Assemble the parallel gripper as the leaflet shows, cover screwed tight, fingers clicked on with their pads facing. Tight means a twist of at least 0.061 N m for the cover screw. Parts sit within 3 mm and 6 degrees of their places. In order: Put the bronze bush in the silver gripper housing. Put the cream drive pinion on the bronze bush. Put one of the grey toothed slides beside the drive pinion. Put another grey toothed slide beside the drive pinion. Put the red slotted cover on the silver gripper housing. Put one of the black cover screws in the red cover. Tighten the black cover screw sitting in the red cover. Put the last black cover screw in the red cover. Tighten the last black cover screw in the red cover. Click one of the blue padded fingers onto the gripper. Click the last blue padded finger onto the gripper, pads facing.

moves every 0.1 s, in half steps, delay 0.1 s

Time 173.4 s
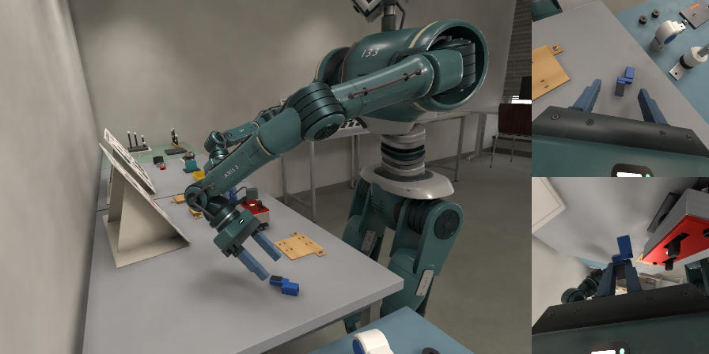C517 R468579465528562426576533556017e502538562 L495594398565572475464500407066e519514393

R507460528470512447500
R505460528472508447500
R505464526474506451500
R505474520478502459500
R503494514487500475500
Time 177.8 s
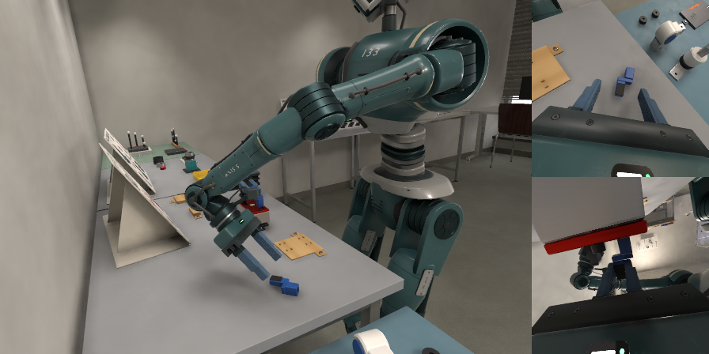C517 R485578469544516412590500544017e514548566 L495594398565572475464500407066e519514393

R502524500
hold
hold
R502516500
R502508500
R502500500
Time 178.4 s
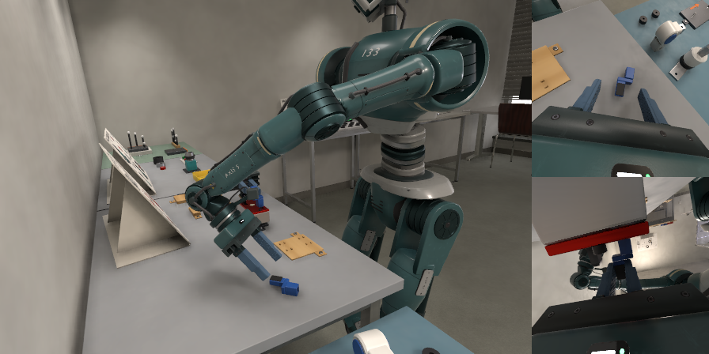C517 R486578469544516412590500544017e514548567 L495595398565572475464500407066e519514393

R500492500
hold
R500492500
hold
R500494500
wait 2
R500496500500500500511
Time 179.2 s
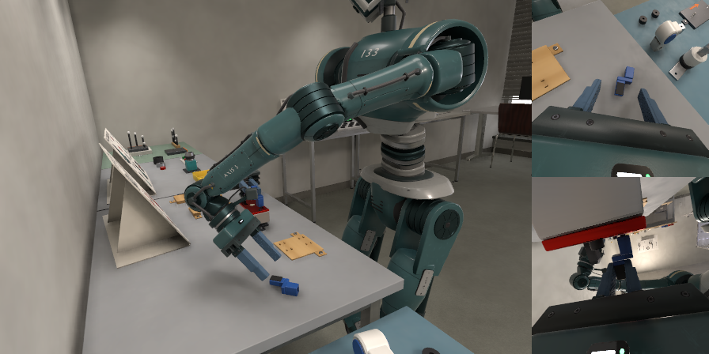C517 R486577469543517412590500544017e514548567 L495594398565572475464500407066e519514393

R500500500
hold
hold
hold
hold
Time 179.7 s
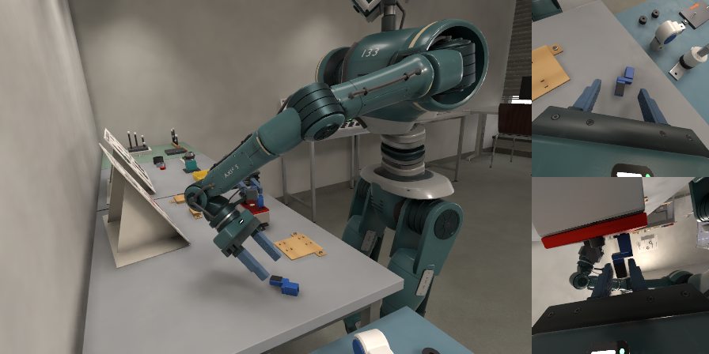C517 R486577469543517412590500544028e514548567 L495594398565572475464500407066e519514393

hold
hold
R500480500 L496494502500500500466
R500458502 L494490504
R492442510 L496496504
R479442525 L500506502
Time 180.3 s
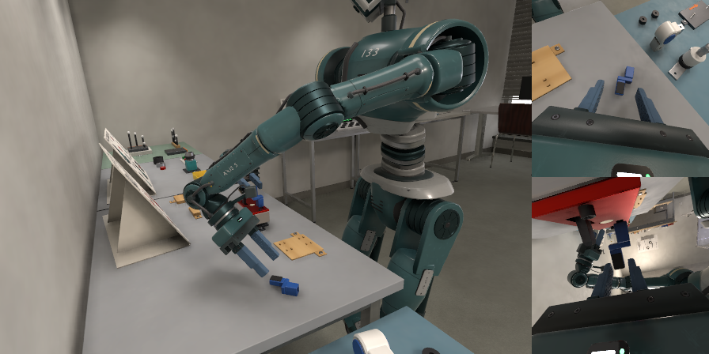C517 R485570470543517412590500544028e514545570 L494593398565572475464500407047e519513394

R454464554 L500508500
R434492583
R420506600
R422508598
R430506587
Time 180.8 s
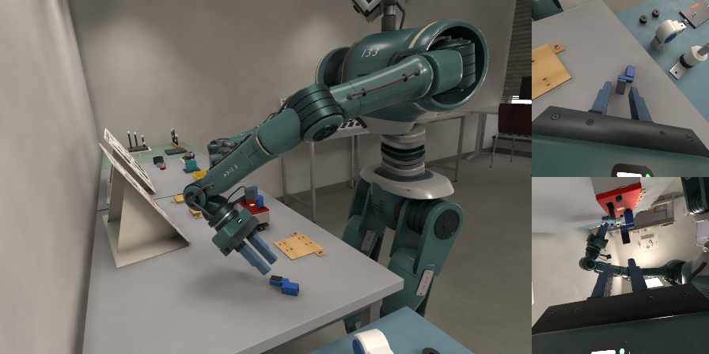C517 R468566490543517411590500544028e510539571 L494594399565572475464500407032e519514394

R441508573500500500500
R460514548
R481520525
R494516508
R498508502
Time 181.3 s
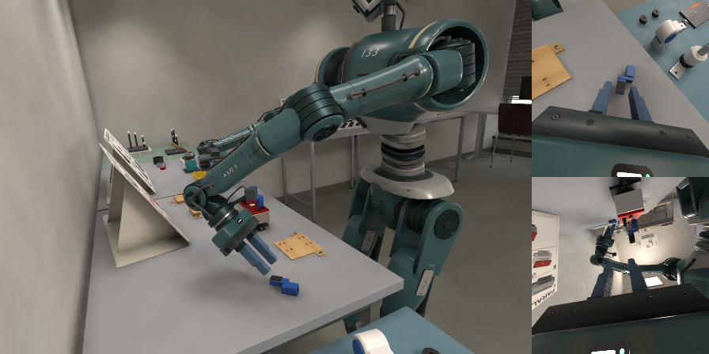C517 R459570502543517411590500544028e505538566 L494594398565572475464500407032e519514394

hold
hold
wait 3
L508512496
L514524493500498500500
L516530491
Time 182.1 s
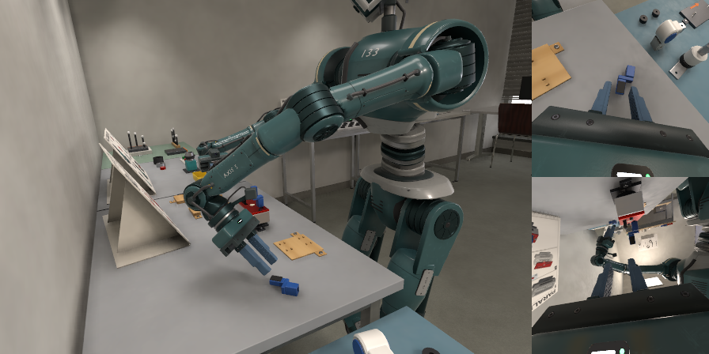C517 R459570501543517411590500544028e505538566 L495596398565572475464500407032e520516394

L514528491
L512526491
L510522494
L506514496
hold
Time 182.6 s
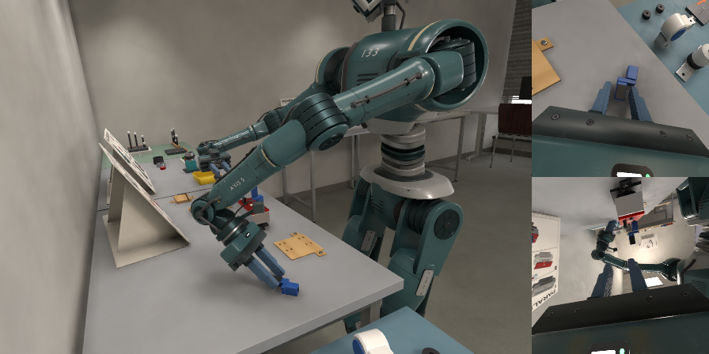C517 R459570501543517411590500544028e505538566 L498603396565572476465500406032e521519393

hold
hold
L500500500500500500468
hold
hold
hold
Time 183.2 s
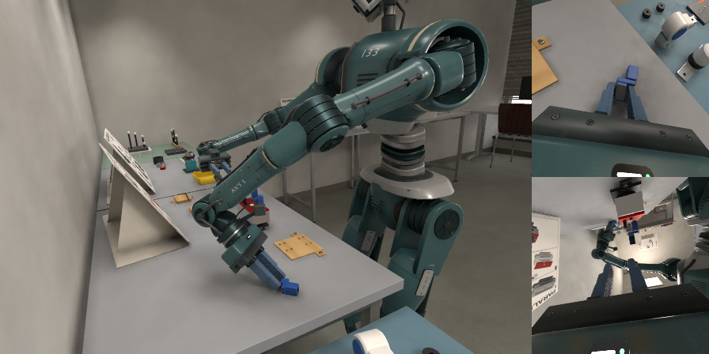C517 R459570501543517411590500544028e505538566 L498603396565572476465500406018e521519393

hold
hold
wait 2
L500482502
L498468506504500502500
L493462518512502505500
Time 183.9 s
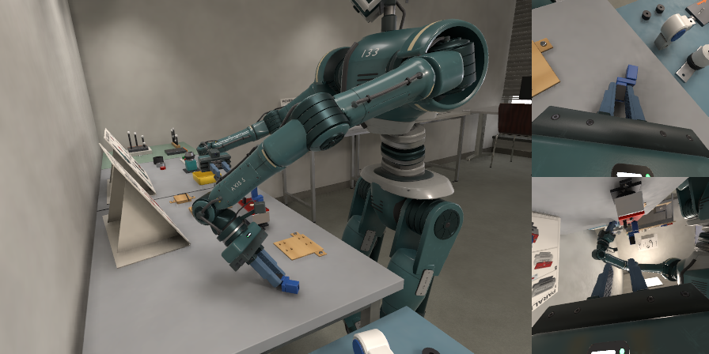C517 R459570501543517411590500544028e505538566 L498600396564573476465500406017e521516391

L490468534520504509500
L480472555533506517500
L475474573543508522500
L472472583547512528500
L470468585547512532500
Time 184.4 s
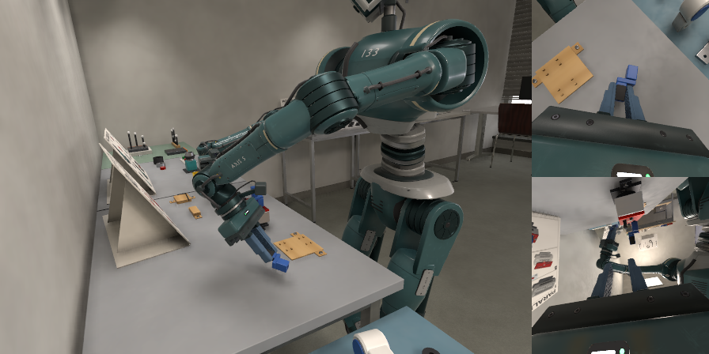C517 R459570501543517411590500544028e505538566 L493592412550587496456522413017e523508382

L468468586548514534500
L468468588546514536500e515488471
L468468588544514538500e513490475
L468464586542514538500
L468464586538516542500
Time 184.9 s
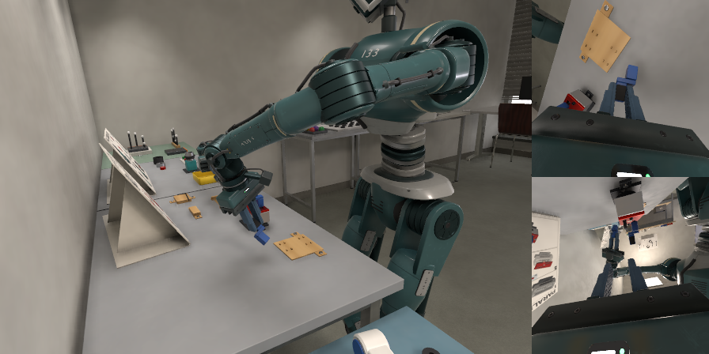C517 R459570501543517412590500544028e505538566 L484583434520594528436534432017e528506374

L468464586536516544500
L468464586534514547500
L468462586532512547500e508512494
L468462584530512549500e502508500
L470462581526512549500
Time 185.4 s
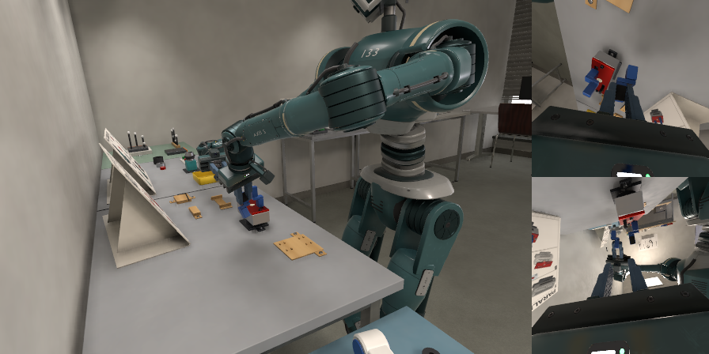C517 R459570501543517411590500544028e505537566 L475572456487583554416519450017e530508372

L473468571522510545500
L479474559518506537500
L488494537511504524500
L495512516505502512500
L496514504
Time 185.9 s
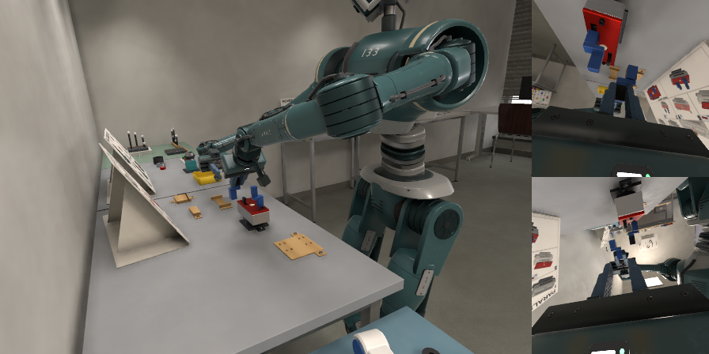C517 R459570501543517411590500544028e505538566 L470568469469570564410500456017e529511374

hold
hold
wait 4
L504500508
L509502518
L511502524
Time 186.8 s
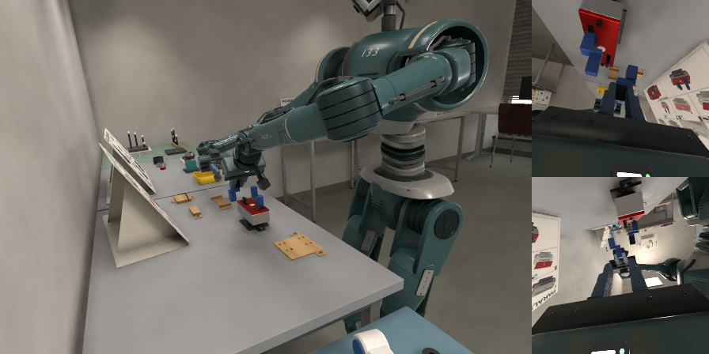C517 R459570501543517411590500544028e505538566 L470569470468570564410500456017e529512375

L511502524e491494512
L511502522
L513502523
L513502523
L513502523
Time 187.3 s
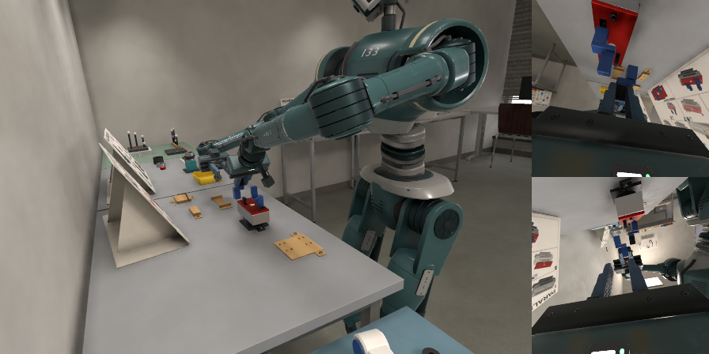C517 R459570501543517411590500544028e505538566 L473570477468570564410500456017e526512378

L511502524
L511502524
L511502522
L509502518
L507504512
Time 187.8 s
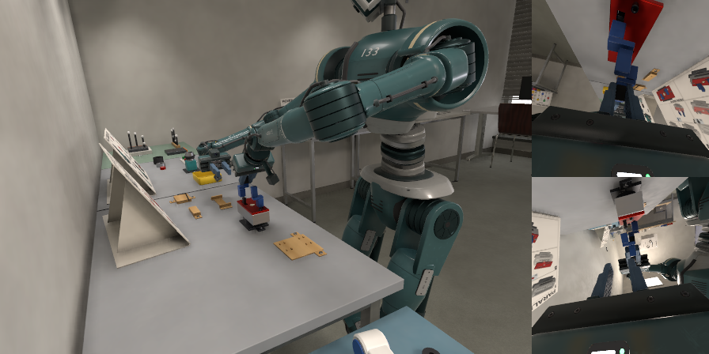C517 R459570501543517412590500544028e505538566 L476570482468570564410500456017e525513381

L502508506
L500510500
L500510500
L500510500
L500510500
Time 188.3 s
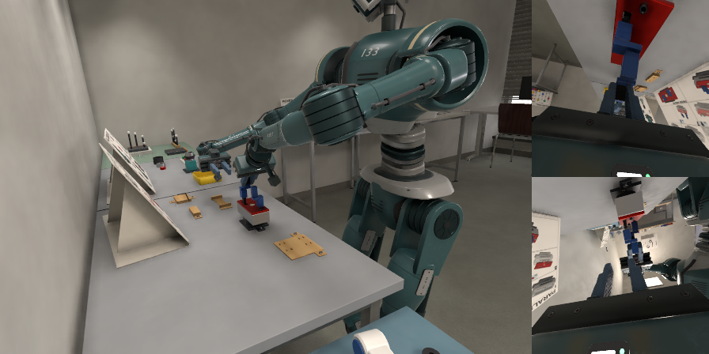C517 R459570501543517412590500544028e505538566 L477573484468570564410500456017e525515382

hold
hold
hold
L500508500
L500516500
